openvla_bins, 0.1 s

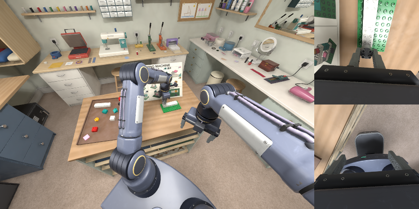R 168 123 462, 0 66 75, 82 43 -38, 110. L 56 -26 851, 0 66 75, 29 71 -64, 30. Base. Camera 691, 0 -66 -75

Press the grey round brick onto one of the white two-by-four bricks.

128 128 128 128 128 128 255 129 129 129 128 128 128 0 128 128 128
